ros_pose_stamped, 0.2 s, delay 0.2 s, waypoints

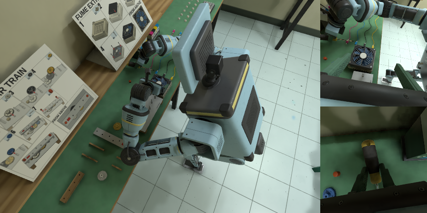R 659 -147 847, 47 8 -88, 17 -99 -1, 30. L 405 41 1029, 0 -79 -61, -100 0 0, 110. Base. Camera 119 595 1892, 21 -43 -88, -90 -43 0
right_pose: {position: {x: 0.6589, y: -0.1472, z: 0.8474}, orientation: {x: -0.966, y: -0.080, z: -0.244, w: 0.023}}
right_gripper: {position: 0.0301}
left_pose: {position: {x: 0.4052, y: 0.0406, z: 1.0293}, orientation: {x: 0.633, y: -0.637, z: 0.313, w: 0.311}}
left_gripper: {position: 0.1095}
base: {forward: 0.0000, left: 0.0000, turn_left: 0.000}

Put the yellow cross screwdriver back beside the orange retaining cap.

right_pose: {position: {x: 0.6729, y: -0.1297, z: 0.8454}, orientation: {x: -0.969, y: -0.030, z: -0.245, w: 0.010}}
right_gripper: {position: 0.0001}
left_pose: {position: {x: 0.4056, y: 0.0401, z: 1.0291}, orientation: {x: 0.632, y: -0.637, z: 0.312, w: 0.312}}
base: {forward: 0.0000, left: -0.0001, turn_left: 0.000}
